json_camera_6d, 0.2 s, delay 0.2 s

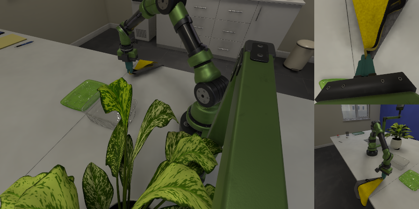R -152 -193 883, 1 70 72, 97 15 -16, 3. Camera 548, 0 -70 -71
{"arm": {"position": [-0.152, -0.193, 0.883], "rotation": [0.222, -0.699, 0.680, 0.975, 0.154, -0.160], "gripper": 0.003}}

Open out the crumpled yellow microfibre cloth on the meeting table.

{"arm": {"position": [-0.206, -0.134, 0.840], "rotation": [0.272, -0.686, 0.675, 0.962, 0.192, -0.192], "gripper": 0.000}}
